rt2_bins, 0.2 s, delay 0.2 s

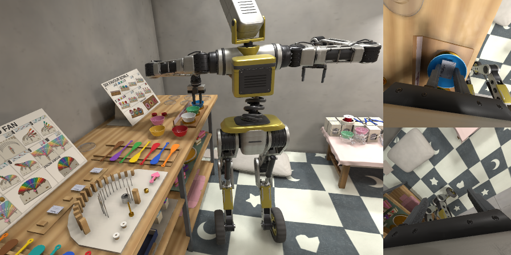R 265 -420 166, 0 0 -100, -60 -80 0, 95. L 346 270 50, 0 0 -100, -22 -97 0, 30. Base. Camera -1094 213 552, 90 7 -43, 3 -100 -9

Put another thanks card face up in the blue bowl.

0 128 128 128 128 128 128 36 128 128 127 128 128 128 150 128 128 128
